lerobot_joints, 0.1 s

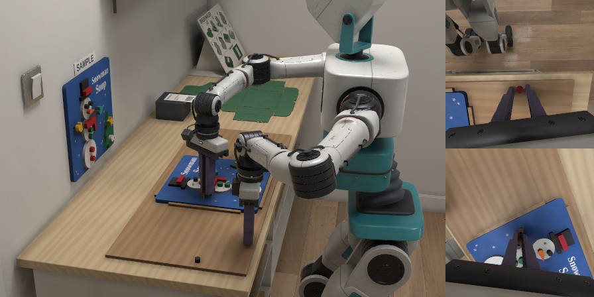R joints 85 -4 -93 70 86 -86 22, 454 86 848, 0 0 -100, 79 -61 0, 12. L joints 82 75 -98 136 77 -81 -113, 305 284 826, 0 0 -100, -8 100 0, 31. Torso joints 329. Base. Camera 132 1714 1701, 15 -90 -40, -98 -17 1
{"right_j1.pos": 85.3, "right_j2.pos": -4.4, "right_j3.pos": -92.5, "right_j4.pos": 70.2, "right_j5.pos": 86.4, "right_j6.pos": -86.3, "right_j7.pos": 22.1, "right_grip.pos": 9, "left_j1.pos": 82.1, "left_j2.pos": 74.7, "left_j3.pos": -97.8, "left_j4.pos": 135.7, "left_j5.pos": 77.3, "left_j6.pos": -81.0, "left_j7.pos": -113.0, "left_grip.pos": 24, "t1.pos": 328.8, "forward.pos": 0.0, "left.pos": 0.0, "turn_left.pos": 0.0}

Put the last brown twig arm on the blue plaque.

{"right_j1.pos": 85.0, "right_j2.pos": -4.4, "right_j3.pos": -92.7, "right_j4.pos": 70.2, "right_j5.pos": 86.2, "right_j6.pos": -86.1, "right_j7.pos": 22.1, "right_grip.pos": 5, "left_j1.pos": 81.9, "left_j2.pos": 74.8, "left_j3.pos": -98.0, "left_j4.pos": 135.7, "left_j5.pos": 76.8, "left_j6.pos": -80.7, "left_j7.pos": -112.9, "left_grip.pos": 24, "t1.pos": 328.8, "forward.pos": 0.1, "left.pos": 0.0, "turn_left.pos": 0.0}
